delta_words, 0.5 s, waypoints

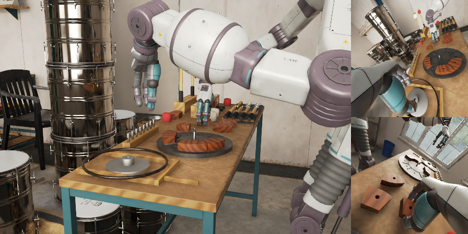R 142 362 1556, 0 100 0, -32 0 -95, 46, tips 21 26 153, 30 92 154, 5 92 154. L -80 175 972, 0 100 0, 33 0 -94, 50, tips 21 -23 153, 29 -93 154, 6 -93 154. Camera 390, 0 22 98, 100 -1 0

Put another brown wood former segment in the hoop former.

R up 25 close 15t502521496i500484497m500493499 L up 1 open 1t500500500i500501500m500500500
